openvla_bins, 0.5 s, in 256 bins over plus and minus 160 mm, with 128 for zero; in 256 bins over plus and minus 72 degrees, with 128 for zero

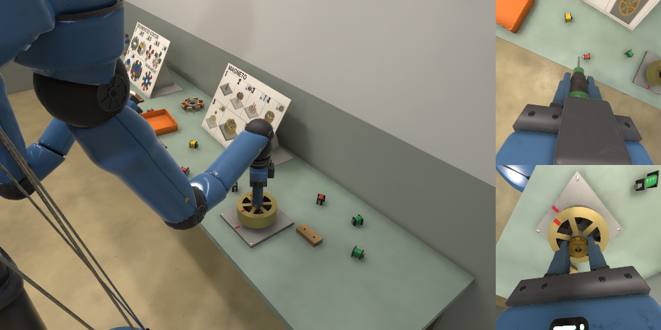R 29 93 1120, 0 81 59, -1 -59 81, 34. L -336 -125 1180, 33 46 83, 77 38 -51, 30. Base. Camera 836, 1 -81 -59

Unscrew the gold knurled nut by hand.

128 128 128 129 43 66 0 128 128 128 128 128 128 1 128 128 128
